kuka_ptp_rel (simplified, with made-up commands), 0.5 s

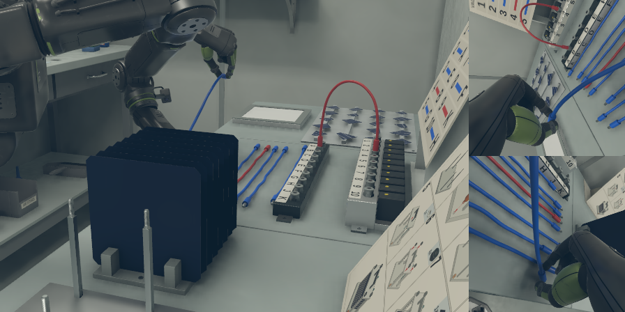R joints 103 -1 -120 115 90 -98 154, 318 -64 23, -20 -20 -96, 69 -73 1, 8, tips 14 30 124, 15 63 125, 6 43 74, -10 40 66, -22 39 60. L joints 110 40 -101 119 56 -83 43, 503 161 196, 26 49 -83, -88 48 1, 0, tips 16 -37 124, 16 -58 126, 7 -45 62, -10 -43 56, -22 -42 51. Torso joints 371. Base. Camera 212 -1072 391, 24 92 -31, 97 -25 2

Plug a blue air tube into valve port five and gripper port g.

R: PTP_REL {A1 -0.14, A2 -0.10, A3 -0.09, A4 -0.35, A5 -0.12, A6 0.06, A7 -0.20}
R: GRIP(0.0)
R: SET_thumb({thumb_x 0.8, thumb_y 6.4, thumb_z 0.2})
R: SET_index({index_x 1.8, index_y -8.3, index_z 0.3})
L: PTP_REL {A1 -0.01, A2 -0.02, A3 0.00, A4 -0.05, A5 0.00, A6 0.02, A7 -0.02}
L: GRIP(0.1)
